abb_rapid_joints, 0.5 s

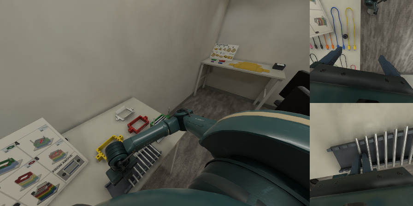R joints 53 26 -87 114 -125 91 75, 315 -48 29, 0 0 -100, 21 -98 0, 7. L joints 91 138 -85 140 -86 94 -88, 131 459 227, 0 0 -100, -100 0 0, 110. Torso joints 440. Base. Head -36 37. Camera 99 -51 582, 64 -47 -61, -59 -81 0
T_ROB_R: MoveAbsJ [53.4,26.0,-87.0,113.9,-125.4,90.9,74.7], vmax, fine, tool0;
T_ROB_R: g_MoveTo 6.9;
T_ROB_L: MoveAbsJ [91.4,138.4,-85.3,140.4,-86.4,94.3,-88.2], vmax, fine, tool0;
T_ROB_L: g_MoveTo 110.0;
Set_torso [439.8];
Set_base [0.0,0.0,0.0];
Set_head [-36.0,37.3];

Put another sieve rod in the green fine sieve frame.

T_ROB_R: MoveAbsJ [57.2,27.2,-85.6,117.8,-121.2,95.1,71.3], vmax, fine, tool0;
T_ROB_R: g_MoveTo 0.0;
Set_base [0.1,0.0,0.0];
